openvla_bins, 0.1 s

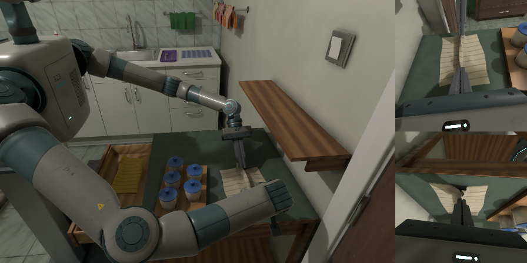R 203 244 777, 5 33 94, -100 -1 5, 2. L 191 145 926, 14 97 -18, -98 12 -14, 2. Base. Camera 1437, -2 -84 -54

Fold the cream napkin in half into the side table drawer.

124 122 124 128 128 128 0 124 122 123 128 128 128 0 128 128 128
